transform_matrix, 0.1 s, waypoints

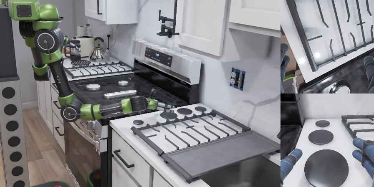R 678 -387 62, 96 -10 -27, -7 -99 10, 89, tips 0 -54 146, 12 52 147, -12 52 147. L 421 599 181, 43 15 -89, 86 -37 35, 126, tips 0 75 145, 12 -74 147, -12 -74 147. Base. Camera -272 -1754 725, 46 82 -34, 88 -48 3
right matrix: 0.281 -0.073 0.957 0.678 0.075 -0.992 -0.098 -0.387 0.957 0.099 -0.273 0.062; gripper: 0.089; thumb: 0.000 -0.054 0.146; index: 0.012 0.052 0.147; middle: -0.012 0.052 0.147
left matrix: 0.276 0.861 0.427 0.421 0.917 -0.370 0.153 0.599 0.289 0.350 -0.891 0.181; gripper: 0.126; thumb: 0.000 0.075 0.145; index: 0.012 -0.074 0.147; middle: -0.012 -0.074 0.147
base: 0.000 0.000 0.000

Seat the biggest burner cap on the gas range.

right matrix: 0.284 -0.062 0.957 0.681 0.081 -0.993 -0.089 -0.390 0.955 0.103 -0.277 0.053; thumb: 0.000 -0.053 0.146; middle: -0.012 0.052 0.146
left matrix: 0.276 0.861 0.427 0.421 0.917 -0.370 0.153 0.600 0.289 0.350 -0.891 0.181
base: 0.000 0.001 0.000
